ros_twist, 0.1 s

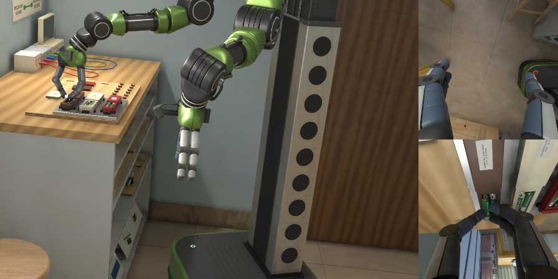R 629 -90 862, 11 30 -95, -94 34 0, 5, tips 0 -14 145, 12 9 146, -12 9 146. L 440 591 897, 10 7 -99, -16 -98 -9, 126, tips 0 75 145, 12 -74 147, -12 -74 147. Base. Camera 817 1838 1413, -31 -89 -33, -95 30 10

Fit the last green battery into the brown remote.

right_twist: {linear: {x: 0.000, y: 0.000, z: 0.000}, angular: {x: 0.00, y: 0.00, z: 0.00}}
right_gripper: {position: 0.000}
right_thumb: {thumb_x: 0.000, thumb_y: -0.034, thumb_z: 0.010}
right_index: {index_x: 0.000, index_y: 0.026, index_z: 0.012}
right_middle: {middle_x: 0.000, middle_y: 0.026, middle_z: 0.012}
left_twist: {linear: {x: 0.000, y: 0.000, z: 0.000}, angular: {x: 0.00, y: 0.00, z: 0.00}}
left_gripper: {position: 0.126}
left_thumb: {thumb_x: 0.000, thumb_y: 0.000, thumb_z: 0.000}
left_index: {index_x: 0.000, index_y: 0.000, index_z: 0.000}
left_middle: {middle_x: 0.000, middle_y: 0.000, middle_z: 0.000}
cmd_vel: {linear: {x: 0.000, y: 0.000}, angular: {z: 0.00}}
